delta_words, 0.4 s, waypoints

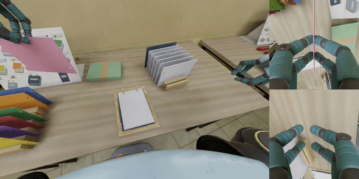R 452 276 263, -1 95 31, 2 31 -95, 12, tips 19 -27 131, 19 1 127, -19 2 127, -19 -27 131. L -351 128 292, 0 100 0, 10 0 100, 0, tips 19 5 130, 19 -6 130, -19 -6 130, -19 5 130. Base. Camera 446, 0 80 59, 100 0 0

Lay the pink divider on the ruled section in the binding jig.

R left 1 tipaway 0 open 1i500500500m500500500r500500500 L right 54 down 39 near 18 tipnear 12 ccw 17 tipright 14t500479487i500532477m500533476r500469478
